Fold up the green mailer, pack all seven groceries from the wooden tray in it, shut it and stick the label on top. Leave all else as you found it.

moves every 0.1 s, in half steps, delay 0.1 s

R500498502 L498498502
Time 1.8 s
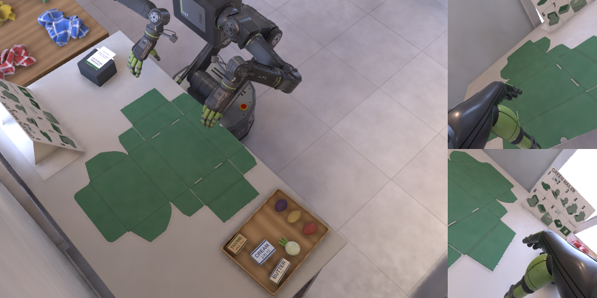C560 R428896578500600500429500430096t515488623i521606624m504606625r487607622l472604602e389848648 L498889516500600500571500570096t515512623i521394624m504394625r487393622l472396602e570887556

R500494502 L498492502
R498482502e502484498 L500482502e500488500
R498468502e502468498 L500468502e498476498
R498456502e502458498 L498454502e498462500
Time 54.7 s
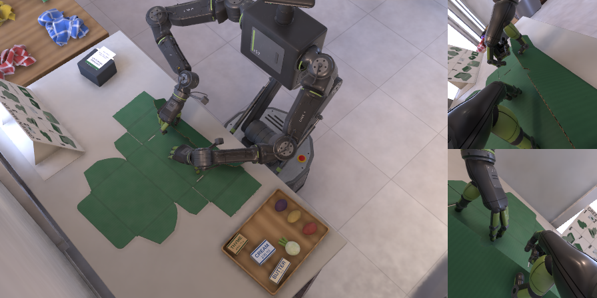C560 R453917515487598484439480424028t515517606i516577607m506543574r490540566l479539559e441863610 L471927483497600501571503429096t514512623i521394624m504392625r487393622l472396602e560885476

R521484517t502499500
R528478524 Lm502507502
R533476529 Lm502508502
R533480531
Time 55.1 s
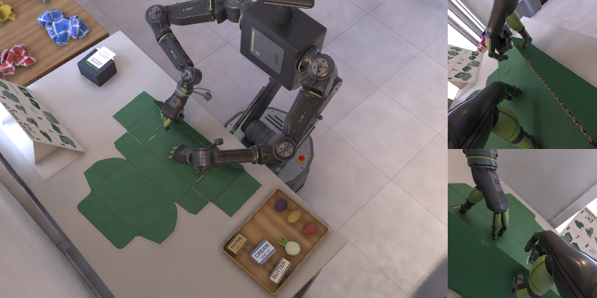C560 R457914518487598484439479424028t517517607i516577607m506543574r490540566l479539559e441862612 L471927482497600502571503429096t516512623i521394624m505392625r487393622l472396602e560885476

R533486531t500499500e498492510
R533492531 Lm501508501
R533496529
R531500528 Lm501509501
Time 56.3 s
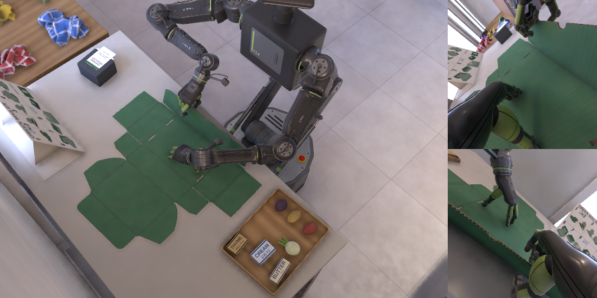C560 R473914534487598484439479424029t516516607i516577607m506543574r490540566l479539559e442865617 L471927483497600502570503429096t515513623i521394624m504393625r487393622l472396602e560886476

hold
R502498500 Le505492491
Re498494498 Le507478483
Lm501509502e507470479
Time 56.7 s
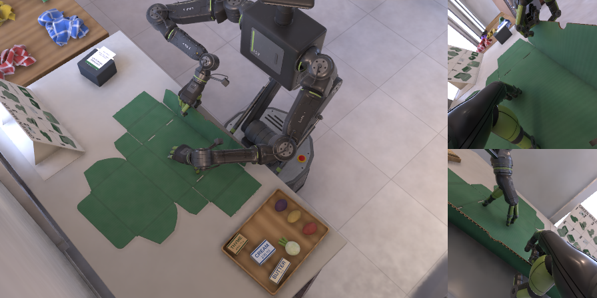C560 R473914534487598484439479424029t516516607i516577607m506543574r490540566l479539559e442865616 L471927483497600502570503429096t515513623i521394624m504393625r487393622l472396602e560885475

Le505466481
Le503464483
Lm501509502e501464484
Le500464486
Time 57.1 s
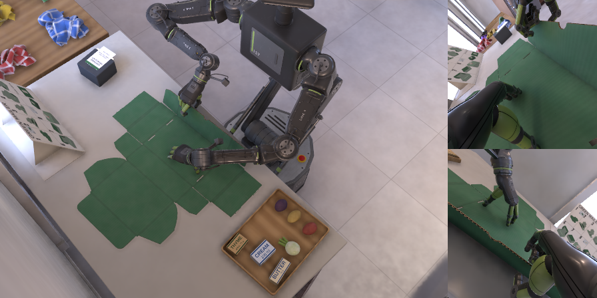C560 R473914534487598484439479424029t516516607i516577607m506543574r490540566l479539559e441864616 L471927483497600502570503429096t515513623i521394624m504393625r487393622l472396602e561876470

Le496464490
Le495464493
Lt501494501e495468495
Lt501495501
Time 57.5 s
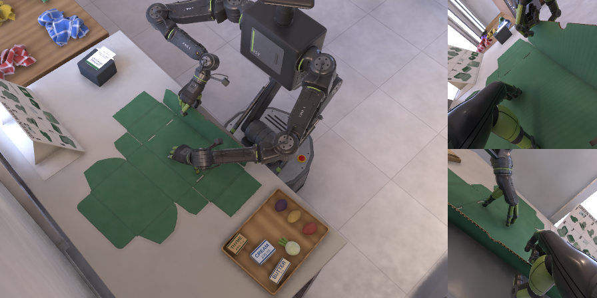C560 R473914534487598484439479424029t516516607i516577607m506543574r490540566l479539559e441864616 L471927483497600502570503429096t515513623i521394624m504394625r487393622l472396602e560867467

hold
Lm501510502
Lt501494502
hold
Lt501493502
hold
R500492500 L508514501t502492502
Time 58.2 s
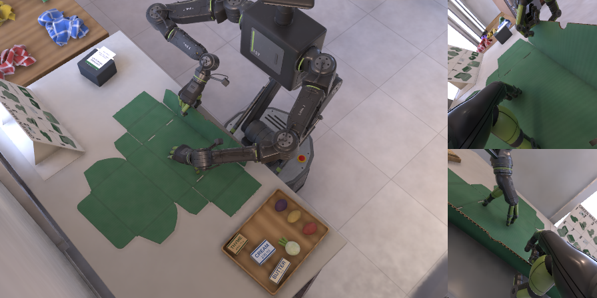C560 R473914534487598484439479424029t516516607i516577607m506543574r490540566l479539559e441864616 L471927483497600502571504429096t515513623i521394624m504393625r487393622l472396602e560865467

R497472505 L508498501
R491448509 L509480503t502492502
R482428517 L506456501t501495502m500507501e503470491
R482438515 L502444502t499503500m499496499e503464493
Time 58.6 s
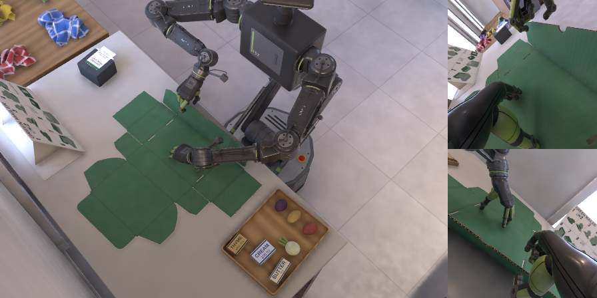C560 R471907535487598484439479424029t516516607i516577607m506543574r490540566l479539559e441861618 L472924483499600502570502429092t517506624i521394624m505402627r487393622l472396602e560864466

R491468509 L502462500t498506498m499492498
Lt499506498m499492498
L502502500500500500500m500495499
hold
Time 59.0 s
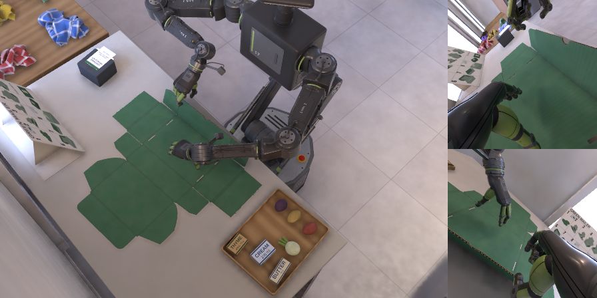C560 R469901537487598484439479424029t516516607i516577607m506543574r490540566l479539559e441856622 L471918483499600501570502429096t515511623i521394624m504395625r487393622l472396602e561859465

hold
Rt501501500i500502501
Rt519511504i499513506m500500510r500500502l500500501
Rt542530500i501532508m498517538r499501521l500499509
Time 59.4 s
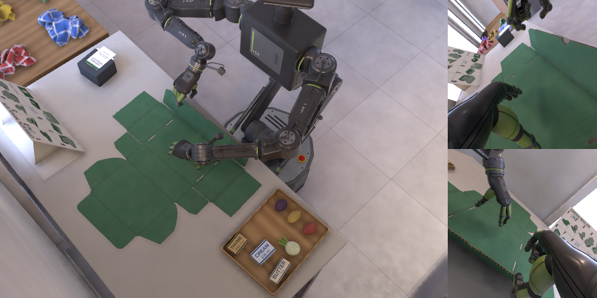C560 R469901537487598484439479424029t517517607i516578608m506543575r490540566l479539559e441856622 L471918483498600501570502429096t516512623i521394624m504394625r487393622l472396602e561859465

Rt551550488i506553496m497565550r496532550l495512534
Rt535562472i510551485m498599524r493585542l485551543
Rt504561465m500593490r493602509l481577522
Rt486543475i506514489l484569496
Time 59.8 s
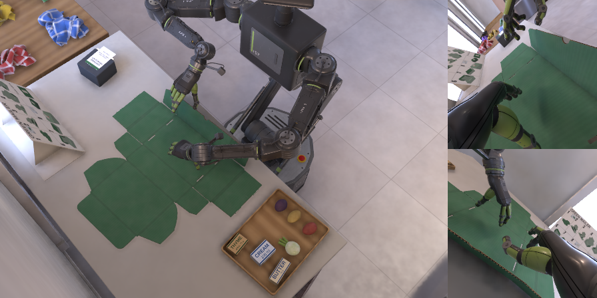C560 R469901537487598484439479424041t573572593i523635604m503620624r485592621l469565603e441856622 L471918483498600501570502429096t516512623i521394624m504394625r487393622l472396602e561859465

Rt492519486i502501499m501511492r500523488l493530489
Rt496500502i497485514m500487509l499509493
Rt496482512i491454528m499443521r502468517l501490506
Rt484468515i491425526m501407494r504422506l508457511
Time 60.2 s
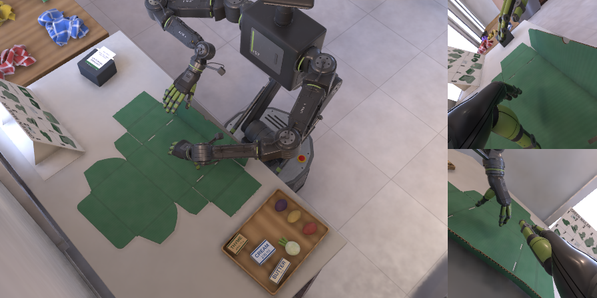C560 R469901537487598484439479424022t562599576i524634607m504640613r483637606l459615593e441856622 L471918483498600501570502429096t516512623i521394624m504394625r487393622l472396602e561859465

Rt471457507i496424512m502413462r506410472l516427489
Rt468460496i499451500m502450454r506435449l516437465
Rt476471493i500480497r503475456l515468457
Rt487488495m501497492r501496481l507495477
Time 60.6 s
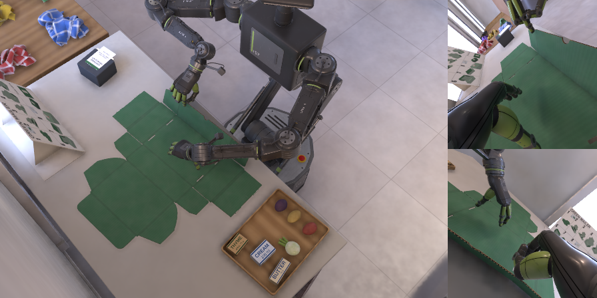C560 R469901537487598484439479424000t531554585i517554626m506545583r490542578l476541577e441856622 L471918483498600501570502429096t516512623i521394624m504394625r487393622l472396602e561859465

Rt495496497i500497499m500499494r500499494l501500492
R496498499t497497498i501495498m500500495l500500496 L502492500
R475494494i500498500 L502478500
R450490490t499498499i501497499 L503462504500496500500
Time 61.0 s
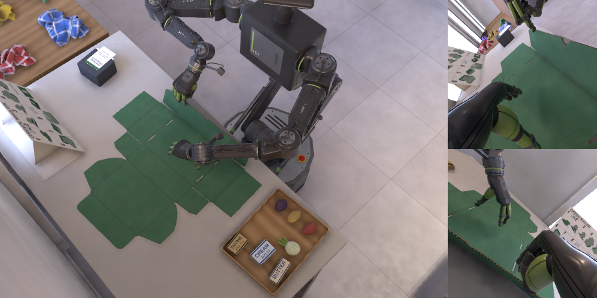C560 R468901536487598484439479424000t522545581i517549625m506544575r490540567l478539561e441856623 L471917483498600501570502429096t516512623i521394624m504394625r487393622l472396602e561859465

R427488485500498500500i500497499 L502452512500486502500
R421492484500492498500 L503454520500478502500i500501500r500501500
R438500481498482498500 L508468525500472502500
R460508478498474498500i500499500 L511482529502470502500m500501500l500501500e522466488
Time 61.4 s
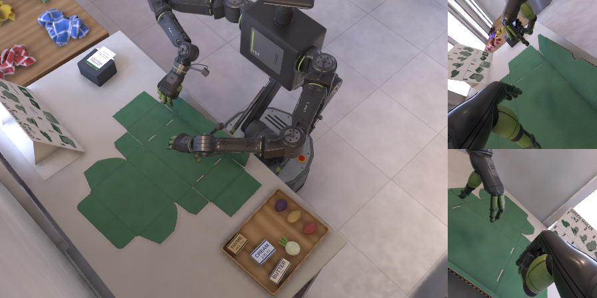C560 R453900533489598484442480421000t521544580i517546624m506544574r490540566l478539559e442854630 L472908485498600501578503438096t516512623i521395624m504394625r487394622l472396602e564854463

R475512480497470496500e503492518 L511486531502468502500e517464489
R483512480497468496500i500501500 L509486531502468502500t500499500e512464496
R485512482497468496500i500502501 L509486531502466502500l500501501e508462499
R485514482497468496500 L509486529500466502500i500501501r500501500l500502502
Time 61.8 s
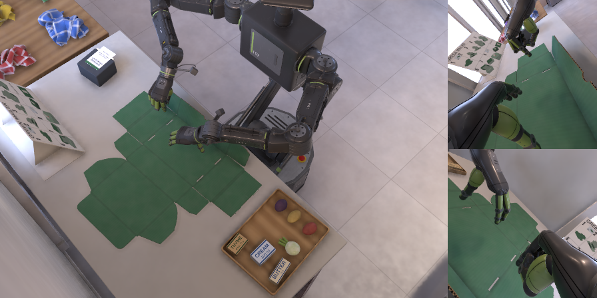C560 R447903528495598481461481410000t521544580i518546624m506544574r490540566l478539559e442853634 L473906492496600501591504458096t516512623i521395624m504395625r487394622l472397602e568846461

R485514480497468496500i500500501 L509484529500468502500
R485516480497468496500i500499500 L509488531502468502500t500499501m500501500l500499500
R485514480497470496500 L509486531502466502500l500499499
R485514480498470498500i500501500 L509488531502466502500m500501500r500501500
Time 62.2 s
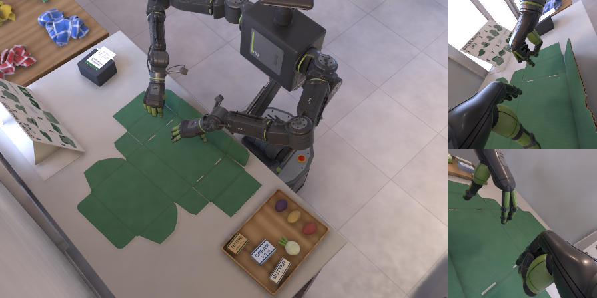C560 R444906524503598479482480404000t521544580i518547624m506544574r490540566l478539559e442852633 L474903498494600501598506482096t516510624i521396625m504395625r488395622l472398604e568838462

R485514480498468498500 L511488531502466502500m500501500
R485516480497468496500e495512468 L511490529502468502500t499499500i500501500m500502500r500502500l500498499
R486514478497468496500i500499500 L508492527500468502500r500501500
R486514478497468496500i500498500 L508496527500466500500t500497501i500502501m500501500r500502500l499499499
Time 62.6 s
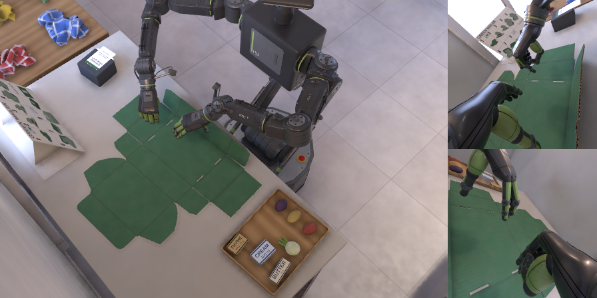C560 R440910519511597479504479402000t521544580i518548624m506544574r490540566l478539559e441853627 L476901505493600500600507506096t515509624i521397625m504397625r488397622l473400604e566836463

R487516480497468496500i500499500 L512500526502466500500t500499500m500502500
R487514480496468499500i500501500 L512498526500468500500t500497501i500503501m500501500r500502500l500501501
R487514480498468498500 L512498526500468500500t500492501i500505501m500502500
R486514478497468496500 L512498526500466500500t500499500i500501500m500501500r500502500l500499500e461496522
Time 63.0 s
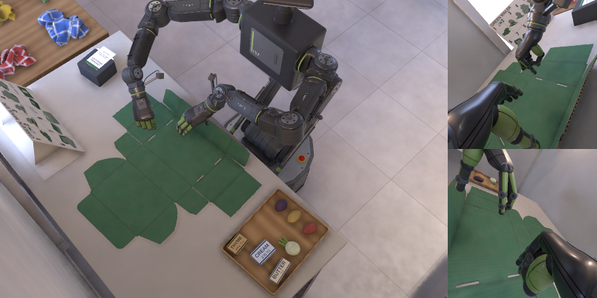C560 R437914515518596481527476407000t521544580i518547624m506544574r490540566l478539559e441861618 L478901510493600499595507531093t515507625i521399626m504398625r488399622l472401605e560836466

R486514478497468496500i499502501 L510498525500466500500t500490502i500503501m500503501r500502500e460494527
R487514482498472498500i499502501 L510498525500468500500t500502499i500500499m500501500r500503500l500502501e458496529
R492510487500478498500 L510498527500468500500t500491501i500504501m500503500
R496502490500486500500 L510496527498468500500t500503499i500499499m500503500r500502500
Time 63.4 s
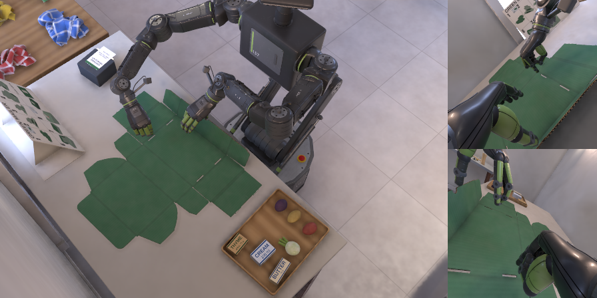C560 R434917511525596484546474415000t521544580i517548624m506544574r490540566l478539559e443867604 L479901516493600497584507553084t515501626i521403627m504401626r488401622l473402606e552836471

L512504526500468500500t500502499i500496498
L510512525500470500500i500494498m500502500r500502500l499500500
L507534517500478498500i500495498r500501500
R500498500500500500500 L505550509500488498500
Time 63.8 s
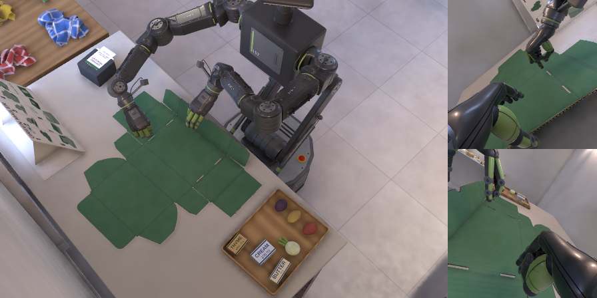C560 R433918510526595485549474417000t521544580i517547624m506544574r490540566l478539559e444867599 L481903521494600495570508571082t515502625i521405627m504404625r488403622l472404606e543837477

L504544501500494500500l500499500e489524508
L504526499t500494501i500494499m500501500
L504510499t500500499i500492498m499500500
Lt500501500i500497498
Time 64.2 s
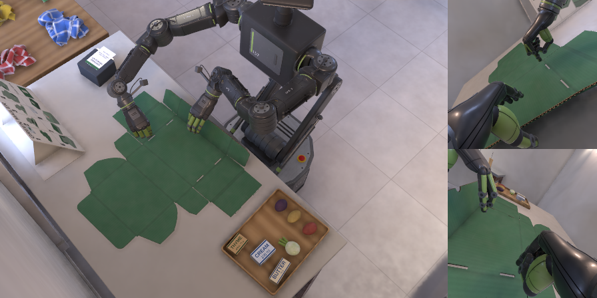C560 R433918510526595485549474417000t521544580i517547624m506544574r490540566l478539559e444867598 L481911521494600495567507574082t515500625i521402627m504404625r488403621l472404606e540843480

Li500501499
Li500504500
Lt500495500i500511500m501505500r500505500l500507503
L502498500t500490500i500512500l501508503
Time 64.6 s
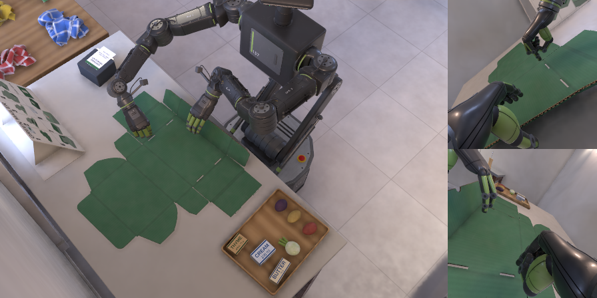C560 R433918510526595485549474417000t521544580i517547624m506544574r490540566l478539559e444867598 L482912522494600495567507574084t515503625i521403626m503404625r488403621l472403606e540843480

L500498498500502500500t500489500i500510500m500512500r500512500l501509502
Lt500490500i501510500m500512500r500512500l500512501
L500498498t500490500i501511500m500512500r500512500l500512500
L500498498500500498500t500490500i500511500m500512500r500512500l500511500
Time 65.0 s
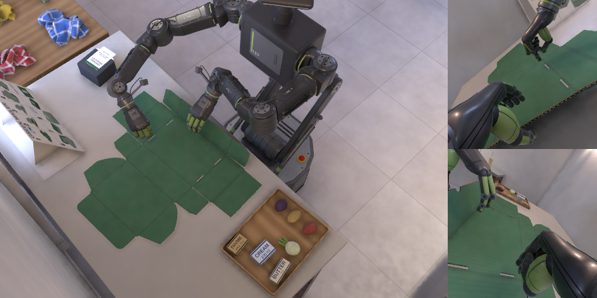C560 R433918510526595485549474417000t521544580i517547624m506544574r490540566l478539559e444867598 L481912521495600495568507573058t515490625i521417626m504417625r488416622l473417609e540843480

Lt500490500i500512500m500512500r500512500l500511500
Lt500491500i500506500m500511500r500511500l500504500
Lt500502500i500506500m500505500r500505500l500504500
Li500506500m500505500r500505500l500505500
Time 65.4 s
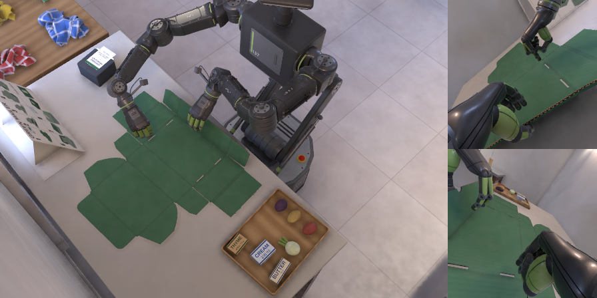C560 R433918510526595485549474417000t521544580i517547624m506544574r490540566l478539559e444867598 L481912521496600495568507573034t515480625i521429626m504431626r488430622l473428609e540843480

Li500506500m500505500r500505500l500505500
L502498500i500507500m500505500l500505500
Li500507500m500506500r500505500l500505500
Li500507500m500506500r500505500l500505500
